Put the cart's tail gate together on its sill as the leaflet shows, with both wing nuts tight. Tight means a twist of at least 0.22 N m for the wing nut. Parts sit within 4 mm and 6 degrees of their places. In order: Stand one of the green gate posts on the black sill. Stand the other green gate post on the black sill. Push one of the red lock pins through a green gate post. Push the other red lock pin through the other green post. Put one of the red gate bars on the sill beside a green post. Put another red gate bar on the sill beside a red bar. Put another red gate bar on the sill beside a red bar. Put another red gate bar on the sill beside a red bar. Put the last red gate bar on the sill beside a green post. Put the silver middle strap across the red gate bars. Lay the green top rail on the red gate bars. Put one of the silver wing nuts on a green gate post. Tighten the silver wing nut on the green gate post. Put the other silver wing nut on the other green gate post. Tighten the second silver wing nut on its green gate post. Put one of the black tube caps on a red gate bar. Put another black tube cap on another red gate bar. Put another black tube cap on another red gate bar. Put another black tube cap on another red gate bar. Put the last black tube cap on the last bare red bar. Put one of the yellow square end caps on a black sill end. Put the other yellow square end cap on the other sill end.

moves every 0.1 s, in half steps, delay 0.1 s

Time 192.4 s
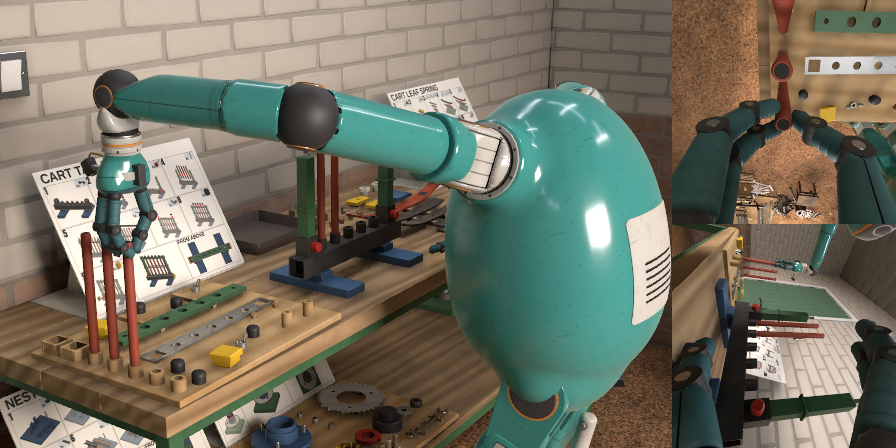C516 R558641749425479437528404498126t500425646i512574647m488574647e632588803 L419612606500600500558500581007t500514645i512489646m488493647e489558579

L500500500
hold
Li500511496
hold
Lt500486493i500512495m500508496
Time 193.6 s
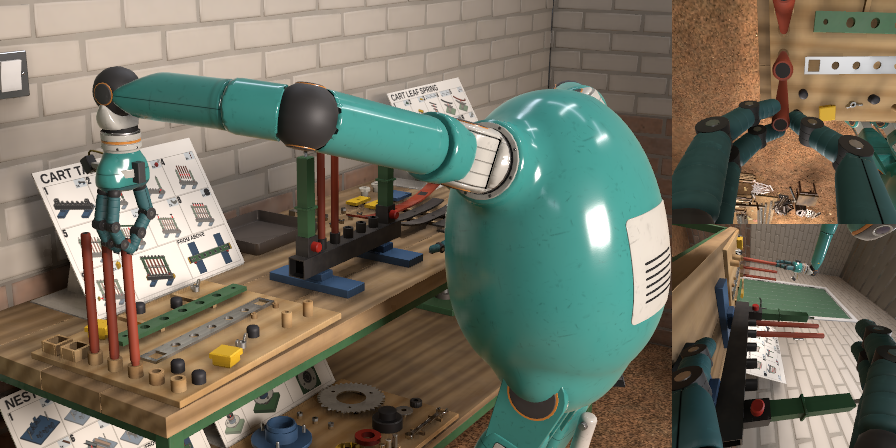C516 R558641749425479437528404498126t500425646i512574647m488574647e632588803 L419610606500600500558500581002t500511644i512489646m488495645e489557579

L499464504t500483491i500517493m500510496
L504462508500502500500t500482491i500518492
L511464514500504500500
L524470530500508500500t500482491
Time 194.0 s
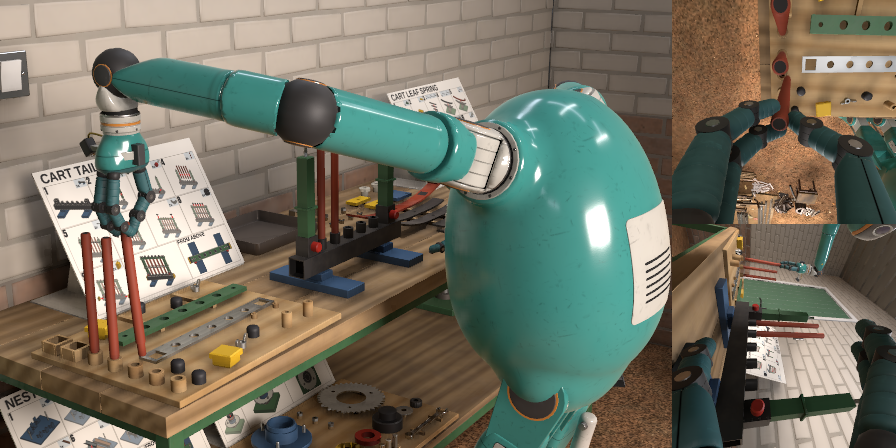C516 R558641749425479437528404498126t500425646i512574647m488574647e632588803 L420603607500600500559500581001t500510644i512488646m488496645e489556580

L537478546498512499500
L546484561498516499500
L551488567501518498500
L554486567501518498500
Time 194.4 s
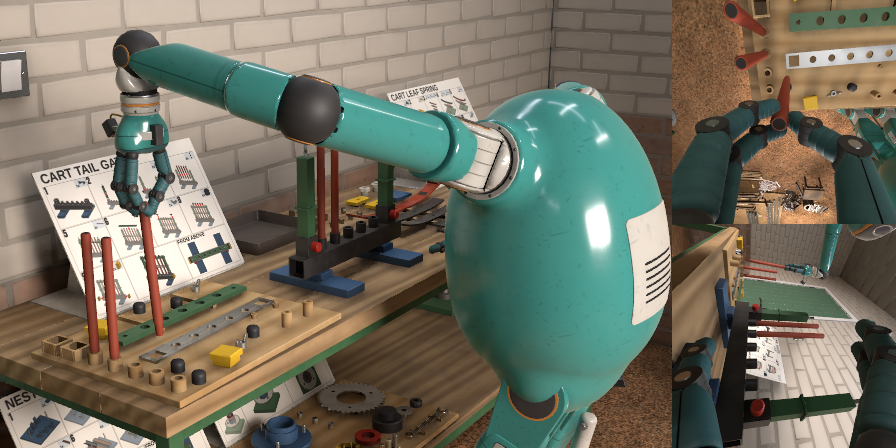C516 R558641749425479437528404498126t500425646i512574647m488574647e632588803 L427598616500600500565501576001t500510644i512488646m488496645e490555579

L557484567500518500500
L555486568500518500500
L554490570501518498500e497486513
L554492570501518498500i500519491m500508497
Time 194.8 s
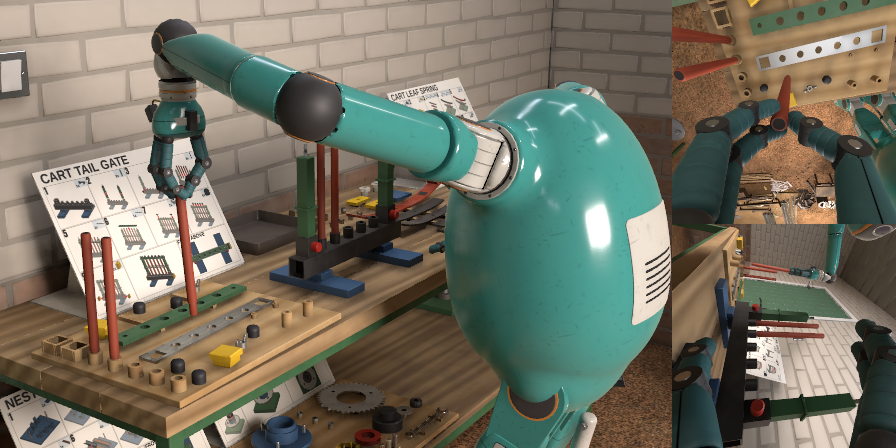C516 R558641749425479437528404498126t500425646i512574647m488574647e632588803 L439595631499600500575501566001t500510644i512488646m488496645e490554579

L556492571500520500500
L556492571500522500500
L556486571500524500500
Re499500502 L560484575500526500500e487478535
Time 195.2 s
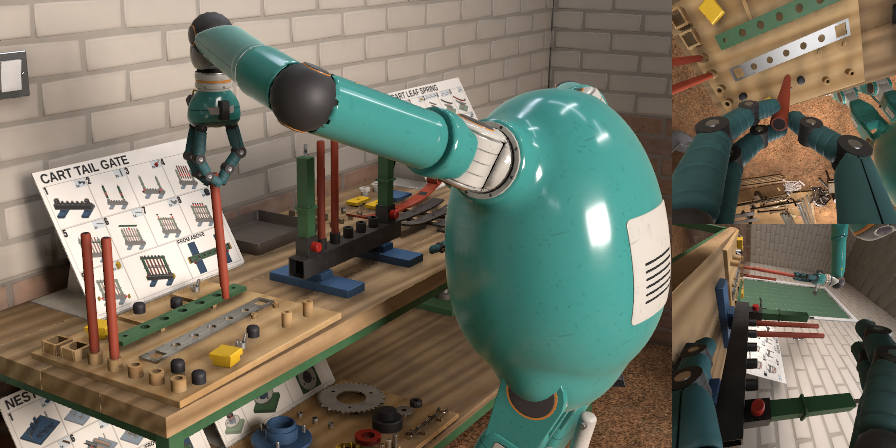C516 R558641749425479438528404499126t500425646i512574647m488574647e632588803 L451594646499600500584501554001t500510644i512488646m488496645e488551584

L563484577500528500500
L563484577500530503500
L561482578500530503500i500520490m500505497
L559486579500528500500e486472558
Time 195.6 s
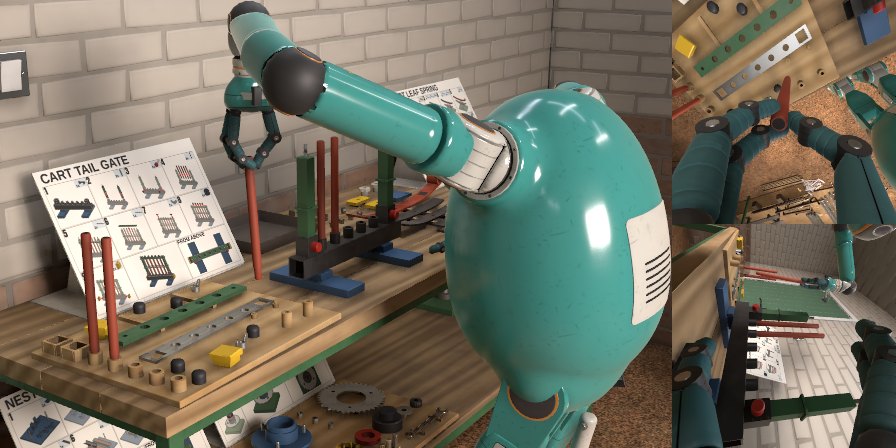C516 R558641749425479437528404498126t500425646i512574647m488574647e632588803 L464590663498600499594503535000t500510644i512488646m488498645e485547593

L557488575500526500500
L536492547502516501500
hold
L501500498501502498500
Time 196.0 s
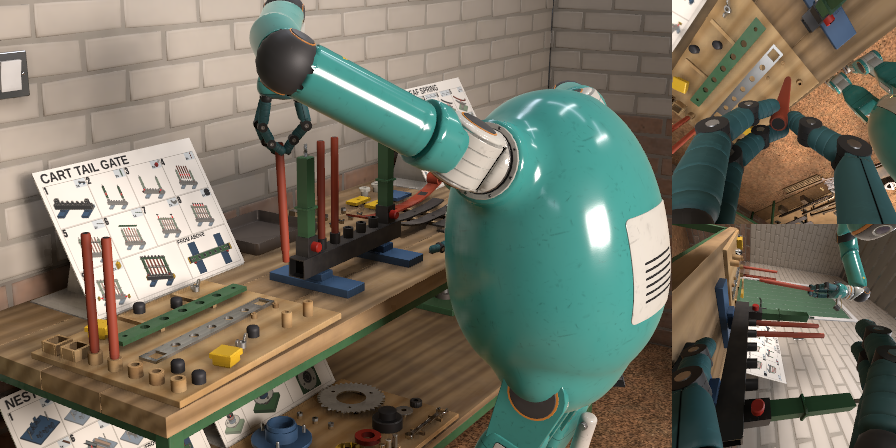C516 R558641749425479437528404499126t500425646i512574647m488574647e632588803 L475588678496600500598504517000t500510644i512488646m488498644e482542604

hold
L498500499500500500500i500521490m500504499
L503498505500502500500
L525494533499512502500
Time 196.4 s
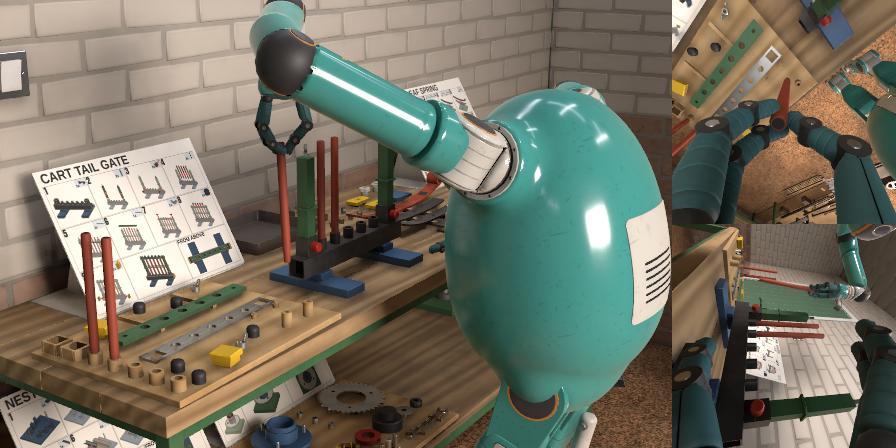C516 R558641749425479437528404498126t500425646i512574647m488574647e632588803 L476588678497600500599503517000t500510644i512488646m488498644e482542604

L546488563500522503500
L556484580500528503500e498472576
L560484582499526502500
L559490574499520502500
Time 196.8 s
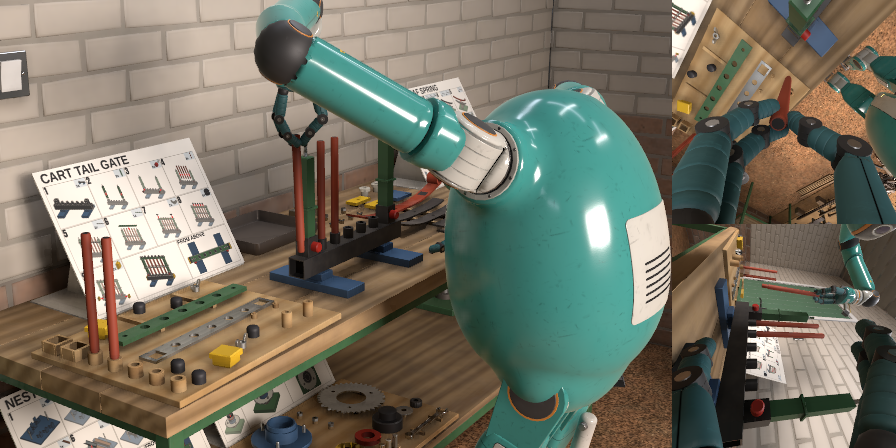C516 R558641749425479438528404498126t500425646i512574647m488574647e632588803 L484586689495600501600505502000t500510644i512488646m488498645e481538615

L557492567502514501500
L549498566502508501500e513482570
L544500567
L544500564i500522489m500503499
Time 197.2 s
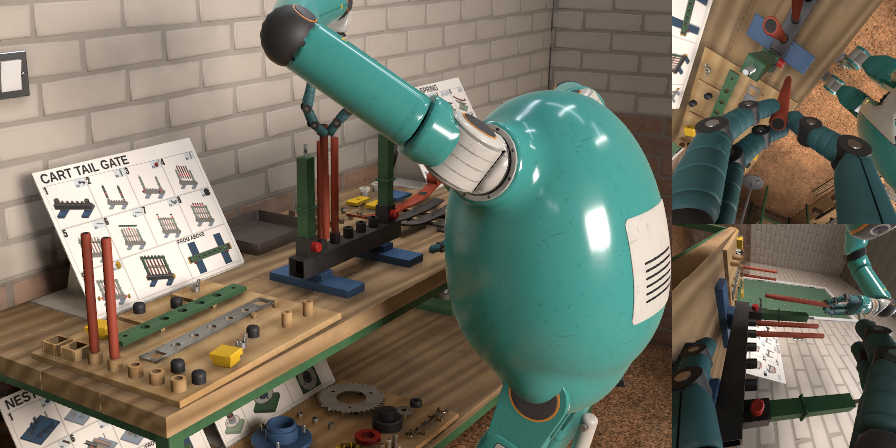C516 R558641749425479437528404498126t500425646i512574647m488574647e632588803 L496584705494600500599506491000t500510644i512488646m488498645e483534632

L543504561
L543500561501500498500
L543496561e528490564
L544498559
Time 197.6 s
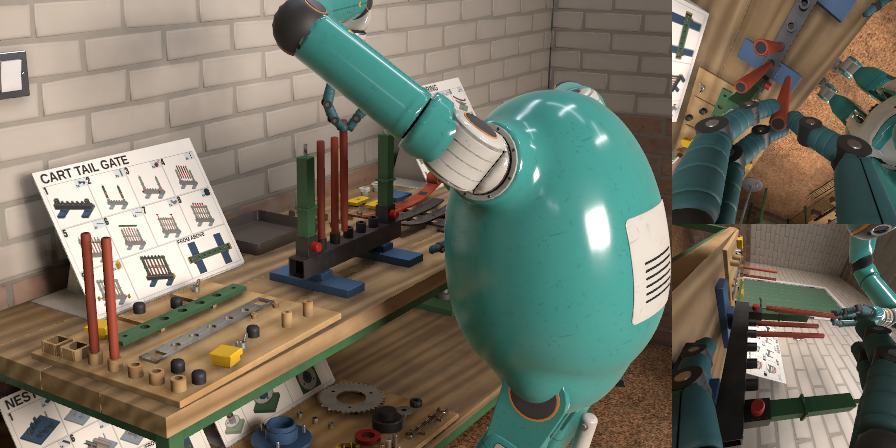C516 R558641749425479437528404498126t500425646i512574647m488574647e632588803 L505585719494600500599506491000t500510644i512488646m488498645e486533647

L543498558
L530500555
L517498552
L497500544
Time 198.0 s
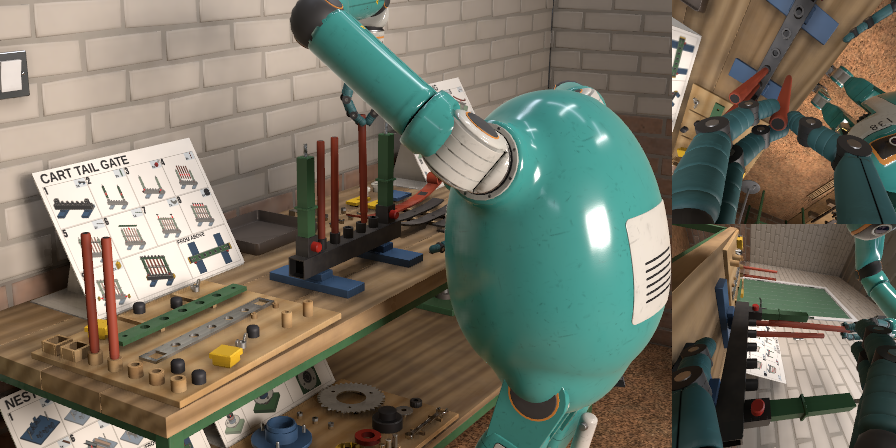C516 R558641749425479437528404499126t500425646i512574647m488574647e632588803 L514584731495600500599505491000t500509644i512488646m488498645e493532661

L481502533
L470502524
L467502522
L473502517
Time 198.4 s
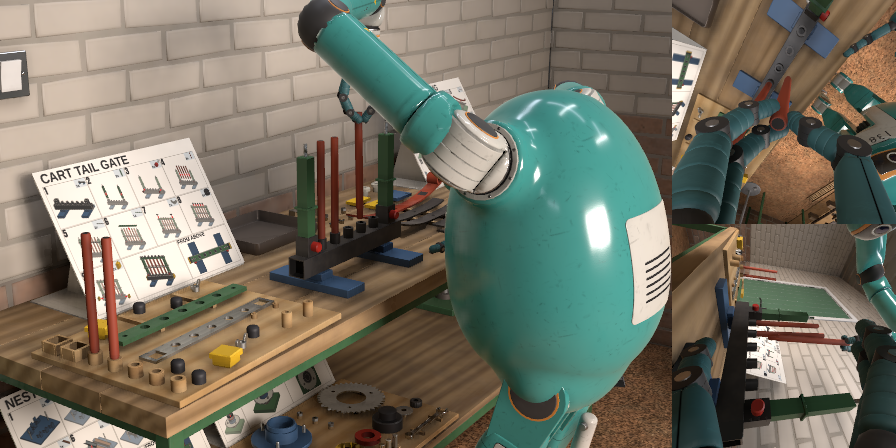C516 R558641749425479437528404498126t500425646i512574647m488574647e632588803 L511585739495600501599505491000t500509644i512488646m488498645e495534667

L484504513
L492502506
L497502503e504494501
Li500523488m500502499
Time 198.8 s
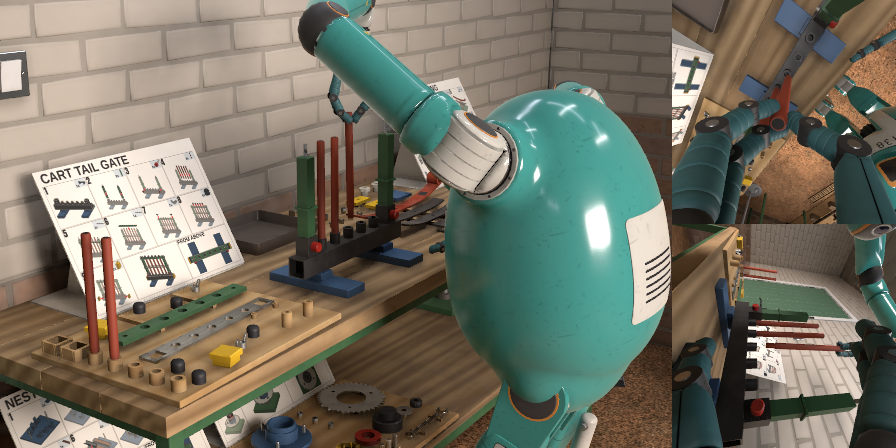C516 R558641749425479437528404498126t500425646i512574647m488574647e632588803 L507585742495600501599505491000t500509644i512488646m488498645e495536669

hold
hold
hold
L498502499
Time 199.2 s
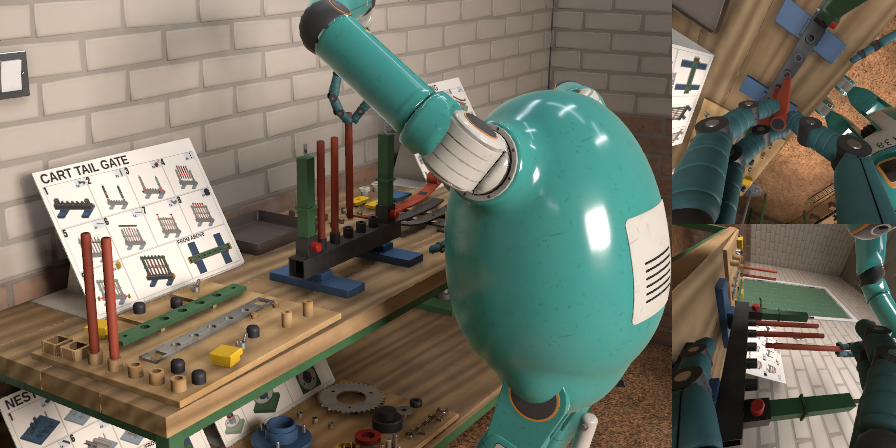C516 R558641749425479437528404498126t500425646i512574647m488574647e632588803 L507585743495600501599505491000t500509644i512488646m488498645e496535669

hold
L501504498502500501500
L501508498
L501508498502500501500
